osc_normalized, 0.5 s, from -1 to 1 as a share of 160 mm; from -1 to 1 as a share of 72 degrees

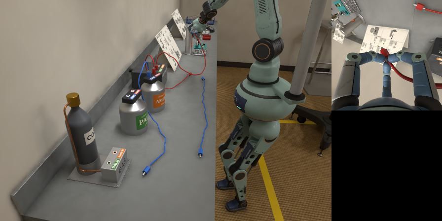R 256 -474 1126, 15 -67 -73, 86 45 -24, 9, tips 0 -13 131, 11 6 131, -10 6 131. Base. Camera 687 1077 1516, -13 -84 -53, -99 15 1

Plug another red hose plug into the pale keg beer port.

[0.386, 0.825, 0.199, 0.039, -0.202, -0.075, 1.00, 0.000, 0.006, -0.004, -0.008, -0.002, -0.002, 0.006, -0.007, -0.003, 0.000, 0.000, 0.000]
